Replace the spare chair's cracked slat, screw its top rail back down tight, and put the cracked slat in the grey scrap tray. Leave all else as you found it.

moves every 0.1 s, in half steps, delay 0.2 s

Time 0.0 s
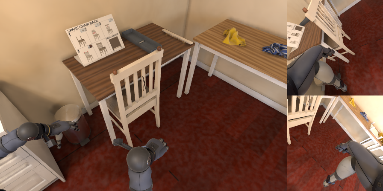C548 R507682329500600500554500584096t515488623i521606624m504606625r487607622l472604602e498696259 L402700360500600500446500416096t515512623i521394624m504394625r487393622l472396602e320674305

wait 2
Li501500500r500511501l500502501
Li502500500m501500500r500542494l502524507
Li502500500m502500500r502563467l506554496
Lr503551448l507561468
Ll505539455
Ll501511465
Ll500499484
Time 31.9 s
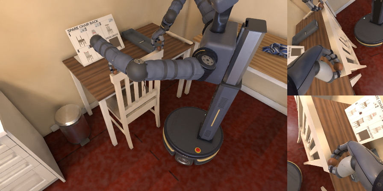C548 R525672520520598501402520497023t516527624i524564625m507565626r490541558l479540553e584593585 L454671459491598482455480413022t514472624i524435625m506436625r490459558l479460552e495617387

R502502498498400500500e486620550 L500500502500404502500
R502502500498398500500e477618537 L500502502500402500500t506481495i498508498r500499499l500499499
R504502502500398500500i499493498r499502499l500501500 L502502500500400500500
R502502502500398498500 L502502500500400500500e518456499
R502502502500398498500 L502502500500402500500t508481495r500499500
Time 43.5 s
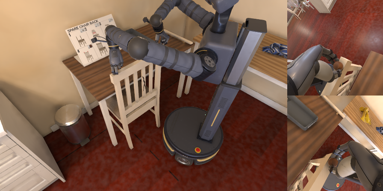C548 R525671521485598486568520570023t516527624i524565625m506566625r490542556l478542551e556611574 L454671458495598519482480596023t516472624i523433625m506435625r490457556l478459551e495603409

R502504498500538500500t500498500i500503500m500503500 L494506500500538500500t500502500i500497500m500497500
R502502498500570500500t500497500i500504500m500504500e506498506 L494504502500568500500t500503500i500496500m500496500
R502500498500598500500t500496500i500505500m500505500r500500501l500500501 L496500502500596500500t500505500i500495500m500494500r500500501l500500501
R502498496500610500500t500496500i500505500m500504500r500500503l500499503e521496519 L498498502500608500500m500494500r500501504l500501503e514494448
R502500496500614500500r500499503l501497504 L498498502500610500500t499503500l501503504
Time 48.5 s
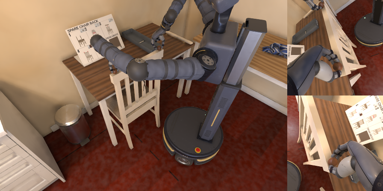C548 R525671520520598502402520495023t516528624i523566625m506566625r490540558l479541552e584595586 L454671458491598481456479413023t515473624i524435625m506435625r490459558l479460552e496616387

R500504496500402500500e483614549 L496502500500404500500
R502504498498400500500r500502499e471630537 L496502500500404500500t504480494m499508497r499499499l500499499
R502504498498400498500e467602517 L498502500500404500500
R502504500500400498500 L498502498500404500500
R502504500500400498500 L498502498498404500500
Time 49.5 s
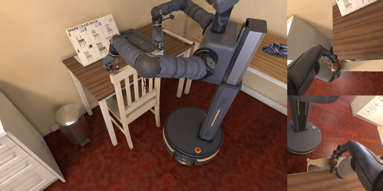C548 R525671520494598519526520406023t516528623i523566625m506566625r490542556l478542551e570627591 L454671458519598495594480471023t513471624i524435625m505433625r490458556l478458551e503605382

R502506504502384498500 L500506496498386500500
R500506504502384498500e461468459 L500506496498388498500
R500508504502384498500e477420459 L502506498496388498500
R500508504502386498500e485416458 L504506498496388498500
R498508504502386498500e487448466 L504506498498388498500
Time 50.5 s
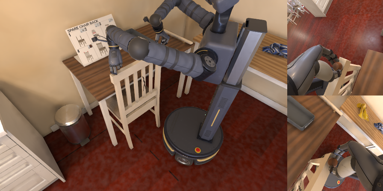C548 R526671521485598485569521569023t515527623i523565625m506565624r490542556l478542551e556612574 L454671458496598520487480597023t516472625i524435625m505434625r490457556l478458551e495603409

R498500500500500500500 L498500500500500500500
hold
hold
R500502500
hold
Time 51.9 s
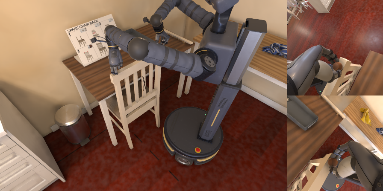C548 R526671521486598486568520571024t515526624i524565625m506566625r490542556l478542551e555612574 L454671458496598520485480597024t516473624i524434625m506434625r490457556l478458551e495603409

R502500496500598500500i500504500m500504500 L496500502500596500500t500505500i500495500m500494500r500500501l500500501
R504498496500610500500e521494517 L500496502500610500500i500495500m501494500r500501504l500502504e512494448
R504498496500610500500t500499500i500502500m500503500r500499502l500499502 L500496502500612500500i500497500m501497500r500503505l500501503
R500498496500610500500t500499501i500502500r500499504l500499503e535494529 L498498502500610500500r500502506l500501504e514508438
R498500498498612500500t500498501r500497505l501498506 L498502502500610500500r500500504
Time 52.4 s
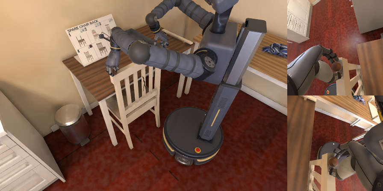C548 R526672521480598501598520499033t515523623i524570625m506571625r490542556l478542551e559612578 L453671458512598516560480578037t515479625i524428625m506427625r490458558l478459553e497603397

R496498498498612500500r500499506l500499504e547488535 L498500504500612500500r500500504l501502504e516522435
R498498498500610500500i500501500 L500500504502612500500r500500502
R498498498500608502500r500501503l500500502e555478528 L502498502502608500500r500500502l501501503
R498500498500606502500r500500502 L502498500500606500500r500500502
R498498500500604500500r500500502e557468516 L500500502500604500500e503528472
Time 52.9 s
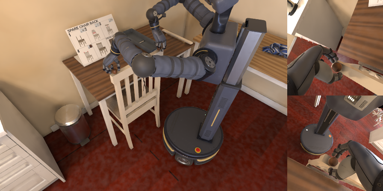C548 R525672521489598517557520420037t515521624i524572625m506573625r490540563l478540556e568609585 L453671459521598499598479497038t515480625i524427625m506427625r490460564l478461558e500608384

R498498502498602500500l500500501 L500502502502602500500
R496498502500602502500l500500501e550448496 L502500502502600500500e490548492
R498500500500602502500e543432479 L504500502500600500500e480558505
R498498500500598500500 L504500500500600500500
R498498500500596500500l501499501e526414445 L504500500500598498500
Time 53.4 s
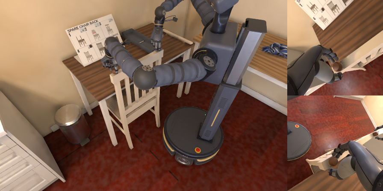C548 R525671521508598519464520409037t515521624i524573625m506573625r490540566l478540558e582599588 L453671459511598483552480417038t515480625i524427625m506427625r490460566l479461559e500618378

R498498502500594500500e520402419 L502500502500594500500
R500498502500592500500 L502500500502592500500
R498500502500594500500 L502500498500594500500
R498500502500598500500e496422376 L504500498500598500500e480500557
R500500504500602500500e487454406 L504500498500602500500e482488559
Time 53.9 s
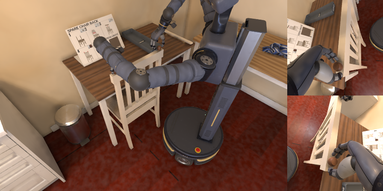C548 R525671521520598506406520471037t515521624i524573625m506573625r490540566l479539560e589576571 L453671459493598481467480408038t515480625i524427625m506427625r490460566l479461559e494625386

R500498504500578502500e485488462 L502498498500576500500
R500498502500536502500 L500498502498534500500
L500500502498508500500
hold
L500500498
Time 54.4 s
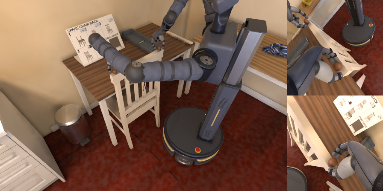C548 R525671521518598491411520540037t515521624i524573625m506573625r490540566l479539560e587566552 L454671459483598490414480453038t515480625i524427625m506427625r490460566l479461559e490625397

hold
Rt500504500i500496500m500496500 Lt500494500i500505500m500505500
R500502502t500511500i500489500m500489500e496506512 Lt500487500i500512500m500512500
R500502502500498500500t500511500m500489500e495512522 L500500500500496500500i500512500m500512500
R500502500500494500500t501500500i500501500m500501500e497514526 L502500498500494500500t500497499i500501500m500500499
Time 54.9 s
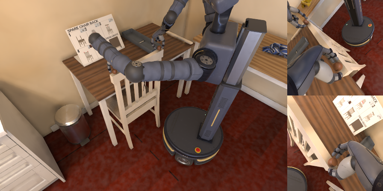C548 R525671521518598492411520540033t515523624i524571625m506571625r490540566l479539560e587566553 L454671459483598490414480453032t516477625i524430625m506429625r490460566l479461559e490625397

R500502500500490500500t501505498i499502499m500502499r500500499l500500499e497516528 L500500498500490500500t501490496i499502498m500500498r500500498l500500498
R500502498500482500500t501512496i499498498m500498497r500500497l500500497e497524542 L500502500500482500500t502482494i498505497m500503497r500500497
R500500498500466500500t501518495i499494498m499494497l501500497e498542568 L500500502500466500500t503484495m500505498l501500497
R500500498500434500500t501516496r500500497e500586616 L500500504500434500500i499507498r500500497
R500500498500406500500t501516496i499494499m500493499r500500497l501501497e498632642 L500500504500408500500t504484495i499508498m500506498r500500497l501499498
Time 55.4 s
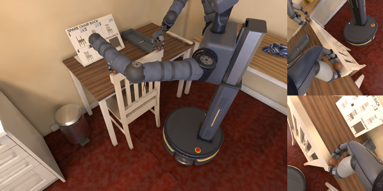C548 R525671521519598493408520533026t515526624i523567625m506567624r490540565l479539558e586570560 L454671458484598488419480445024t514473624i524433625m506433624r490460564l478461558e491625396

R500500500498398500500i499493499e498644622 L500500504500400500500l501499498
R498500500500400500500m500493498r500500497l500500498e493636588 L498500502500400500500r500500497l500500498
R500502496500400500500r500500497l500500498e482636563 L498502500502398500500t504483495i499507498l500500498
R502502498498396500500t498516495l500500498e475624539 L496502500502394502500
R502502500498394498500 L496502500500394500500r500499497l500499498
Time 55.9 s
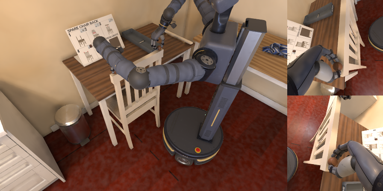C548 R525671520517598511417520449023t517527624i523566625m506566624r490540560l479540554e584608593 L453671458499598479491479403024t514472624i524434625m506434624r490460560l479460554e497622381

R504502500500396498500r499501498l500501499 L498502500500396500500
R504502498500396500500 L498502498500398500500
R504502500500396500500 L498504498500398500500e506470506
R504504502500396498500r500501499l500501499 L498504500500396500500r500499499l500499499
R502504502500392498500 L498504500498392500500
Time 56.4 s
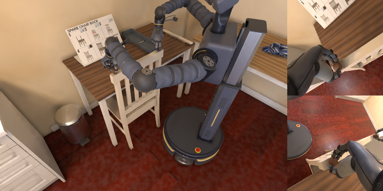C548 R525671520502598520486520403023t516528624i523566625m505566624r490541557l479541552e577622594 L453671458515598486569480431023t515472624i524434625m506434624r490459557l479459552e500618377

R502504502502388498500e445506464 L500504498498388500500e487468544
R502504504502388498500m501493498r500502499e447490460 L500504498498388500500r499499499
R502504504502388498500 L500506498498388500500
R502504504502388500500e457492461 L500506500498386500500
R500504504502386500500e471448461 L500506500498386498500e484486569
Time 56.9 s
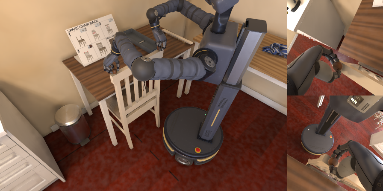C548 R526671521484598513575520437023t515528624i523566625m505566624r490542556l478541551e563625586 L454671458520598506595480522023t515472624i524434625m506434624r490458556l478458551e499610386

R498504504502386498500e483418459 L500506498500388498500
R498504504502388498500e491428464 L502506498500388498500
R498506506502388500500e493462476 L502506498498388498500
R498506506502402500500 L502506500498402498500
R498504504502444500500 L500506500498442498500
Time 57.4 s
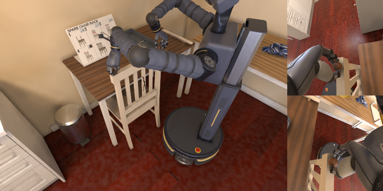C548 R526671521481598492592520535023t514527624i523565625m506566624r490543556l478542551e556613576 L454671458505598521527479594023t515472624i524434625m506434624r490458556l478458551e494607402

R500504502502482500500
R500504500
hold
L498504500
R500500500 L498500500
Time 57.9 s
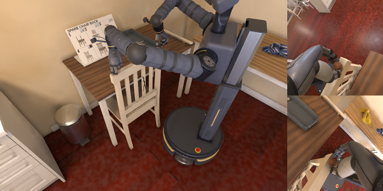C548 R525671521486598485566520572023t514526624i523564625m506565624r490543556l478542551e556612575 L454671458496598520482480596023t515472624i524434625m506434624r490458556l478458551e493608407

R500494500 L498494500
R500492502t502517496i500495499 L498490500
R502490502 L500488500
R502492500 L500490500
hold
hold
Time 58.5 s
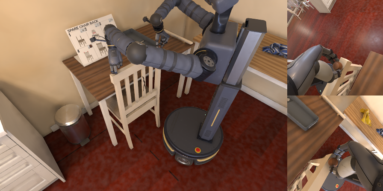C548 R525670521486598485566520572023t514528624i524565625m506566625r490543556l478542551e556611575 L454669458496598520482480596023t516472624i524434625m506434624r490458556l478458551e493607408

hold
R502498500
R502492500t503515496i498493498e504486496
R500488500e504482496
R500488500e504484496
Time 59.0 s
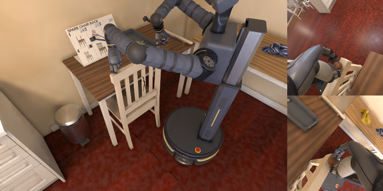C548 R526669521486598485566520572023t514528624i524565625m506566625r490543556l478542551e556611574 L454669458496598520482480596023t516472624i524433625m506434624r490458556l478458551e493607408

R500490500e504488496
R500494500e502492496
hold
hold
hold
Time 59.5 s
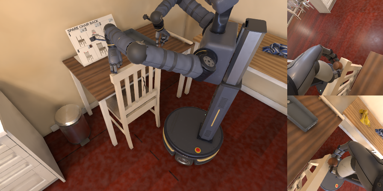C548 R526667521486598486567520572023t516528624i523566625m506566625r490543556l478542551e557607574 L454669458496598520482480596023t516472624i524433625m506434624r490458556l478458551e493607408

R485478518500514500500 L501468520500506500500e511470522
R465462539500530500500 L499440544500516500500e515454546
R450476562500546500500 L495452584500530502500e508474574
R436500576500556500500 L488486616500544500500e501500602
R428508580500560500500 L480508633500550500500e504516616
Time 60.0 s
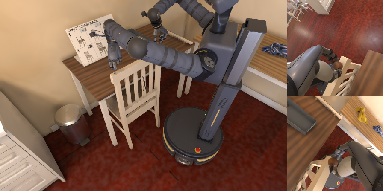C548 R522662525485598487574520564023t516528624i523566625m506566625r490543556l478542551e559606574 L453662462497598520487480597023t517471624i524433625m506434624r490458556l478458551e495602412

R430512576500560500500 L478518633500550500500t501485496i498509497r500499500e510526618
R438528572500560500500t500515496 L482528625500550502500e511542612
R444548566502558502500 L483542613502548502500
R454578549502550502500 L487578588502542502500
R467604533500540502500e480556503 L488612562502536502500
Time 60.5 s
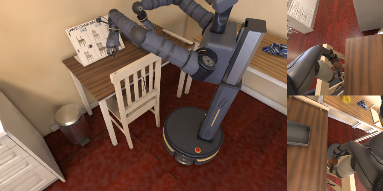C548 R504665546481598497597519515023t516528624i523566625m506566625r490543556l478542551e557611576 L449663496507598519531480593023t516471624i524433625m506434624r490457556l478458551e496607443

R483622517500528502500e488558506 L489630528502528502500
R496626506502520502500e494560508 L492632504500520502500
R504628502500516502500e492566506 L498632496500516500500
R504622502500512502500e492560500 L502626500502514500500
R502596500500510500500 L502602504502510502500
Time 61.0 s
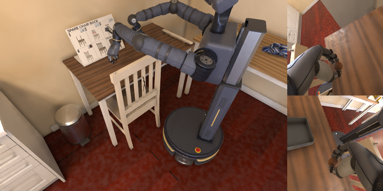C548 R496693555481598504596519481023t515528624i523566625m506566625r490543556l478542551e553627576 L446692510512598516558480579023t516471624i524433625m506434624r490457556l478458551e496625454

R498564496500506500500 L502574504500506502500
R498540496 L500546502
R502526496 L500526500
R502512498 L500510500
Lt500485496i499509498
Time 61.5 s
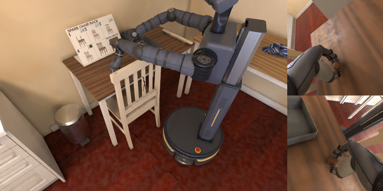C548 R496717555481598506595519474023t515528624i523566625m506566625r490543556l478542551e551639575 L446717511513598515564480574023t516471624i524433625m506434624r490457556l478458551e496639456

hold
hold
R498502500t501507499i500496499m500496499 L502502500t500492498i499504499m500503499
R498504502t500499500i500499500m500499500 Lt501500500i499500500m500501500
Rt500499500i500502500m500502500 L502502500t501502500i500498500m500499500
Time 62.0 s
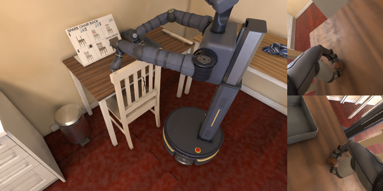C548 R496718554481598506595520474023t515528624i523566625m506566625r490543556l478542551e551640575 L446718511513598515564480574023t515472624i524433625m506434624r490457556l478458551e496640456

R500502500t500498500i500503500m500503500 L502502500t501503500i500497500m500497500
Rt500498500i500504500m500504500 L502500500t500503500i500496500m500495500
R500496500t500493500i500508500m500508500r500499502l500499501 L502494500t500508500i500492500m500491500r500501502l500501501
R500482500t500487500i500513500m500512500r500496504l501497503 L502478500t499513500i500489500m500488500r500500504l501503503
R498466498t500489500r500499505l500498505 L504458500500502500500m500490500r500501505l501502505
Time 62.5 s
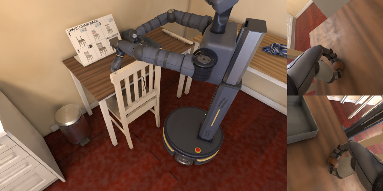C548 R496719555481598506595520474029t515525624i523569625m507569625r490543556l478542551e551641575 L447719511513598515564480574030t516475624i524430625m506431624r490457556l478458551e496640456

R500444498500502500500m500506500r500499503 L504424504500512500500m500494500r500503505
R502424498500504500500r500501504l500500502e508454508 L506396506500524502500m500498501r500503504l500500502
R504410498498510498500l500501503e506450506 L508390510498540504500r500502503l500500502
R506402498498516494500r500501503e508454504 L510396510496552506500r500500502
R506400498498518492500r500500502l501500502e510456502 L510400506496556506500r500500502
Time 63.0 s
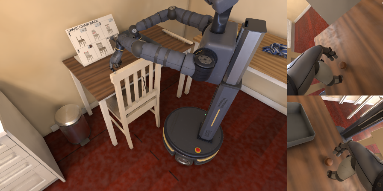C548 R496707554481598506594520473054t515512624i523581625m507581625r490541561l478539556e552634576 L448703511513598514571481568054t515488624i524419625m506418625r490460563l479461556e494629452

R508398498496520494500l501500501e510456504 L510402500498558506500l500500502
R512400494496522494500r500499501e512458504 L520412491498558504500r500499502
R518402485498522492500r500499501l500500501e514460502 L532422487498556504500r500499501
R529416471496524492500e518464507 L541438483500556506500l501500501
R541432455494526492500e526468515 L551452478500558506500
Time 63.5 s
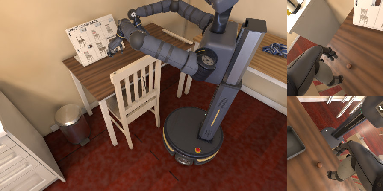C548 R499677553488599506588513454054t515512624i523581625m507581625r490541565l479540559e556619578 L452674511512599503597487518055t515488624i524419625m506418625r490460566l478461559e494608435

R552456438496524492500r500500501e533478521 L561468470500558506500
R562478428496522492500e533486523 L569478460502556506500
R566492426494522494500e535490525 L576488446502556506500
R564500428494522494500e533492523 L582496437502556506500
R564516428494520494500e527500519 L586500441502556504500
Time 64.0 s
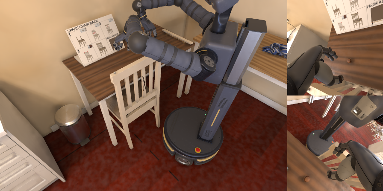C548 R511664540495600504577506437054t515512624i523581625m507581625r490540566l479539559e562614582 L466664504506600499595494470055t515488624i524419625m506418625r490460566l479461559e495602417

R558534432494516496500e516510515 L584510449502554504500
R535558457496510496500e504524512 L565548464502542502500
R511576482e494534508 L539582479502526500500
R500570496498502500500e494532506 L516582492500512498500
R500550502e496524504 L502558498
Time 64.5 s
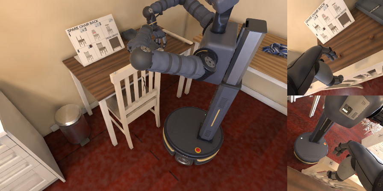C548 R527670523500600501566501425054t515512624i523581625m507581625r490540566l479539559e568615586 L488667490500600500570500428055t515488624i524419625m506418625r490460566l479461559e497606393

R504524502e500508502 L502530500
Re500502500 L504508500500500500500
hold
L498500500
Rt500505500i500496500m500496500 Lt500495501i500504501m500504500
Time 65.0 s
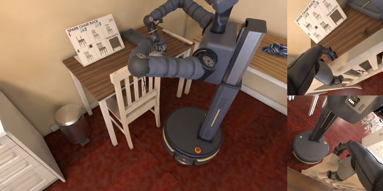C548 R527681522500600500566500425054t515512624i523581625m507581625r490540566l479539559e567620587 L490680489500600500566500424055t515488624i524419625m506418625r490460566l479461559e495613392

R500502500t500512500i500488500m500488500 L500502500t500487501i500512501m500512500
Rt500512500 L502502500t500488500i500512500m500512500
R500504500t500511500i500488500m500488500 L502504500t500489500i500513500m500512500
Rt500510500i500489500m500489500 L502504500t500489500i500507500m500512500
R502502502t500509500i500493500m500499500 L502506500t500493500i500501500m500501500
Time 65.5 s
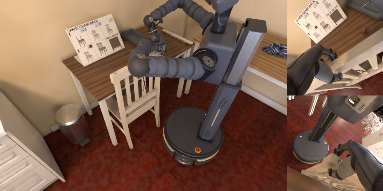C548 R527682522500600500566500425033t515523624i523571625m507570625r490540566l479539559e567620587 L490681489500600500566500425032t515477625i524430626m506429625r490460566l479461559e495613393

R502502502t501506498i500497499m499497498r500500499 L502506500t501493498i499505498m500504498r500500499l500500499
Rt502520493i499492496m499491495r500500497l500500498 Lt502480492i498512496m499510494r500500497l500500498
Rt504531487i498485494m499485493l501500497 Lt504469487i497519494m499517492l501500497
Rr500500497 Lt504469487r500500497
Rt504532487i498482494m499483493r500500497l501501498 Lt504468487i497519494m499518493r500500497l501499497
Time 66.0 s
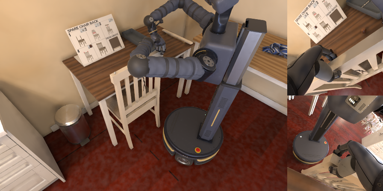C548 R527682522500600500566500425025t515527624i524567625m506567625r490540564l478540558e567620588 L490682489500600500566500425025t515473624i524433625m506433625r490460564l479461558e495613393

Rr500500497l500500498 Lr500500497
R500498500r500500497l500500498 L500496500i498519494r500500497l500500498
R500496500m500483494r500500497l500500498 L500492500r500500497l500500498
R500494500 L500488500
R502490500r500501497l500501498 L502484500m500517493r500499497l500499498
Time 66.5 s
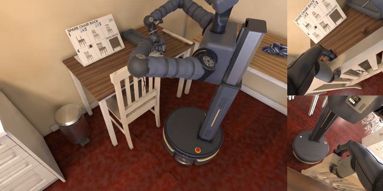C548 R527682522500600500566500425024t515528624i524567625m505567624r490540561l479540555e567620587 L490682490500600500565500424024t515472624i523433625m505433625r490460561l479460554e495613393

R502488502 L502482500
R502488502 L502484500
R500490500r499501499l500501498 L502484500
R500488500 L502484500r500499499l500499499
R502488500 L502484498
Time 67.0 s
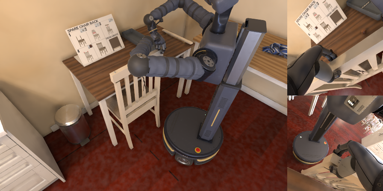C548 R527680522500600500566500425024t515528624i524567625m506567625r491541557l479541552e567619588 L490679490500600500566500424024t515472624i524433625m506433625r490459557l479459552e495612393

R502488500r500502499 L502484498
R502488500 L504484498r499499499
R502488500 L504484498
R502488502 L504484498
R500488502 L504484498
